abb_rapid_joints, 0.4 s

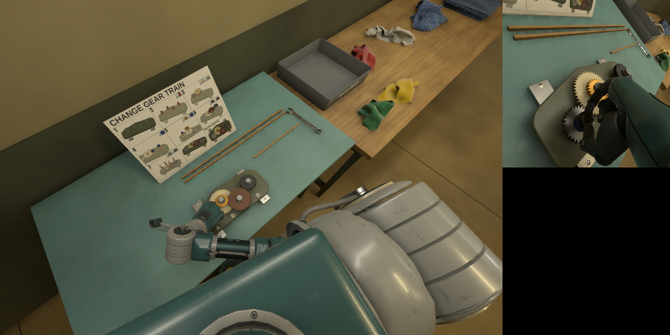R joints -2 3 -60 103 -37 -108 98, 305 43 910, 0 0 -100, 68 -73 0, 4, tips 11 34 107, 19 61 108, 6 45 63, -10 43 57, -22 41 52. Torso joints 914. Base. Camera 109 -28 1614, 40 -19 -90, -43 -90 0
MoveAbsJ [-1.6,3.0,-59.8,102.6,-37.1,-107.6,98.2], vmax, fine, tool0;
g_MoveTo 4.3;
Set_thumb [10.6,34.0,106.5];
Set_index [19.4,61.4,108.4];
Set_middle [6.4,45.0,63.4];
Set_ring [-10.0,42.8,56.8];
Set_little [-22.0,41.2,51.9];
Set_torso [913.9];
Set_base [0.0,0.0,0.0];

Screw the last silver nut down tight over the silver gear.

MoveAbsJ [-1.9,2.2,-58.9,102.1,-37.5,-108.1,99.4], vmax, fine, tool0;
g_MoveTo 0.0;
Set_thumb [22.2,63.1,84.6];
Set_index [24.4,33.4,85.5];
Set_middle [6.4,45.0,62.4];
Set_ring [-10.1,43.0,56.5];
Set_little [-22.0,42.2,50.9];
Set_base [-0.2,0.0,0.0];
